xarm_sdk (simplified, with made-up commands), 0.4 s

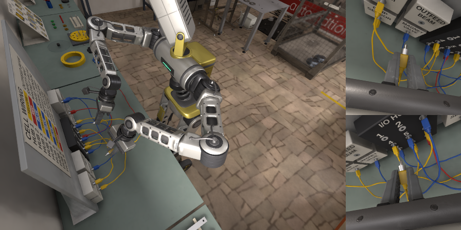R 488 7 1040, 55 12 -83, -15 -96 -23, 13. L 488 186 1040, 54 -13 -83, 13 -96 23, 13. Base. Camera 486 563 1743, -37 -47 -80, -84 53 8
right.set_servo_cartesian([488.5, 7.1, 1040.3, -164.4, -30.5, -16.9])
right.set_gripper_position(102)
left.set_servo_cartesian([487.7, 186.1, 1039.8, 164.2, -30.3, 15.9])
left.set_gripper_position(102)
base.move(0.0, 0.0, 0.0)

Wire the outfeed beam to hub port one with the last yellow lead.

right.set_servo_cartesian([547.7, 39.5, 989.3, -162.5, -31.5, -9.6])
right.set_gripper_position(3)
left.set_servo_cartesian([545.7, 153.3, 988.9, 162.2, -31.3, 9.1])
left.set_gripper_position(2)
